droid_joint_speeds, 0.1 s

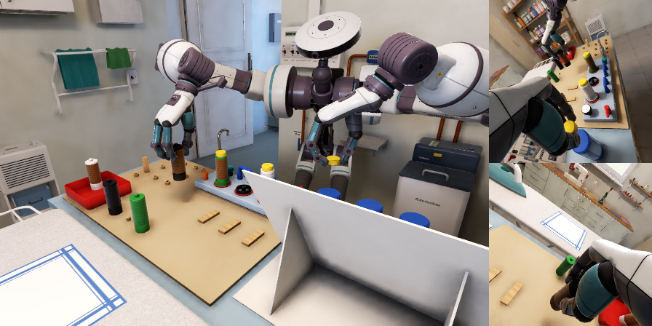R joints -20 124 66 109 74 -74 70, 781 -292 184, 0 0 -100, 96 -27 0, 28, tips 21 32 153, 29 80 155, 5 82 154. L joints 131 47 -75 96 113 -76 -28, 745 127 213, 0 0 -100, -21 98 0, 22, tips 22 -37 153, 30 -79 154, 6 -80 154. Torso joints 282. Base. Camera 1444 192 479, -85 -36 -38, -38 92 -2

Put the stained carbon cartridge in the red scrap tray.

[0.06, -0.20, -0.10, -0.16, 0.02, 0.08, -0.28, 0.89, 0.000, 0.000, 0.000, 0.000, 0.000, 0.000, 0.000, 0.000, 0.000, 0.00, 0.00, 0.00, 0.00, 0.00, 0.00, 0.00, 0.94, 0.000, 0.000, 0.000, 0.000, 0.000, 0.000, 0.000, 0.000, 0.000, 0.000, 0.000, 0.000, 0.00]
